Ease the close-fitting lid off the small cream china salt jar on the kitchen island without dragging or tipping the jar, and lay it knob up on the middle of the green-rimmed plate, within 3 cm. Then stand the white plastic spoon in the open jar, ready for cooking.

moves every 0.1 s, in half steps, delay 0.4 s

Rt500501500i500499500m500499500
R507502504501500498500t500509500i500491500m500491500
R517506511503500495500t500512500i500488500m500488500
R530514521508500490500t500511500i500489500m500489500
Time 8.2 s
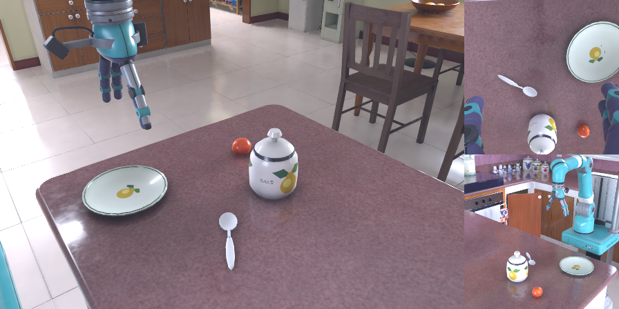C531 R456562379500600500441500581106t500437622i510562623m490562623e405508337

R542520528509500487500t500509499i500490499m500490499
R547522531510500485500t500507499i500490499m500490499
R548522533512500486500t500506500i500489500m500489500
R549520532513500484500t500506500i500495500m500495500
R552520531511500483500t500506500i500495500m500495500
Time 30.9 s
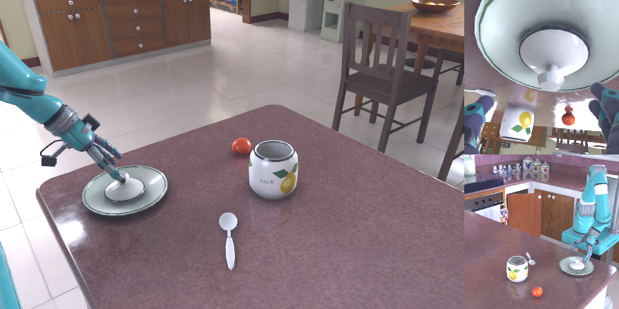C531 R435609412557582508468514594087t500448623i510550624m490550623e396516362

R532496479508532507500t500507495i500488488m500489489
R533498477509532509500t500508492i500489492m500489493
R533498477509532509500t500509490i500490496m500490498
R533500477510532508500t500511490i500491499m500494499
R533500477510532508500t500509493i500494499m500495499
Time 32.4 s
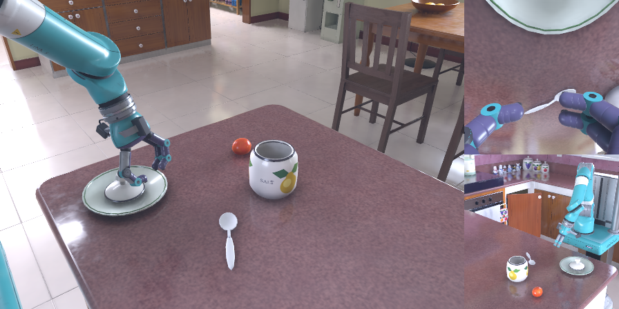C531 R459604393531594489555492583029t500478608i510521609m490521609e410515354

R540512469510532508500
R539512471510530508500
R539512471508530507500
R539510471507532508500
R539510471509532509500
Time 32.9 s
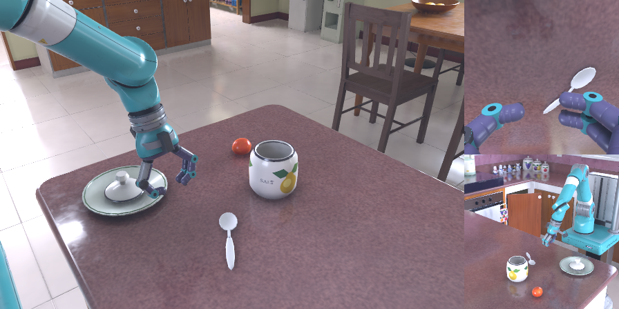C531 R470607385520597489578491562028t500478608i510521609m490521609e419517352

R540512469510532508500
R540512469510532508500
R542518470508530507500
R542528470508528507500
R538534473508526507500
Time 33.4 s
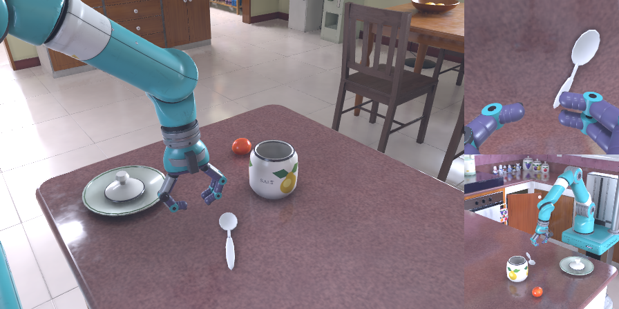C531 R480610377509599493594494535028t500478608i510521609m490521609e428521350

R533536477506520506500
R525528484504514502500
R517518489502510501500
R508510493
hold
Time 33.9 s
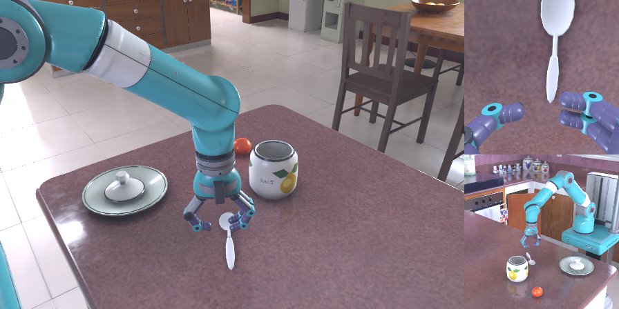C531 R491618370500600499599500510028t500478608i510521609m490521609e439528347

hold
hold
R499504502t500499500i500499500m500499500
R499510502t500502499i500497499m500497499
R498516504t500499500i500499500m500499500
R498520504t500504499i500497499m500496499
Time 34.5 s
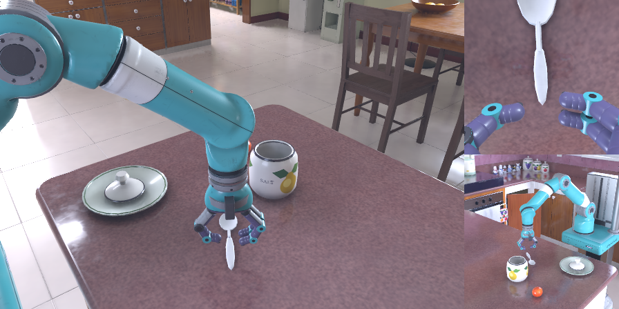C531 R493620368500600500600500506028t500478608i510521609m490521609e441530346

R498522504t500501500i500499500m500499500
R500522504t500504499i500497499m500497499
R501520503t500500501i500500501m500501501
R499516502
R499510502m500502501
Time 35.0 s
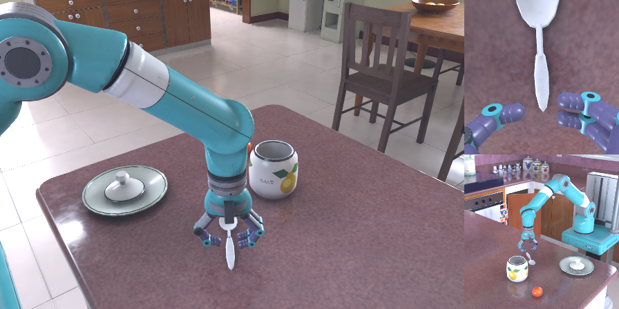C531 R493624369500600500600500506025t500479607i510519609m490519609e442532347

R499508502
hold
hold
hold
hold
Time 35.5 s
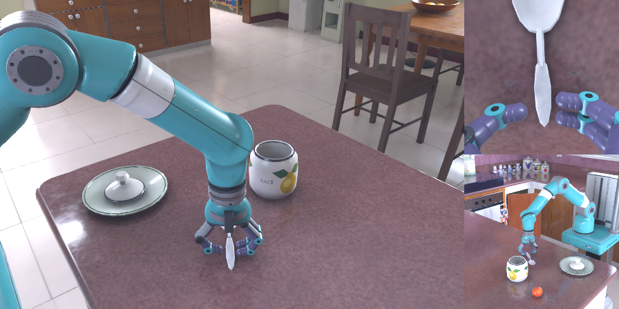C531 R493629370500600500600500506024t500480608i510519609m490519609e444534348

R500502500
hold
R500504500
R500504500
R500504500
R500504500
hold
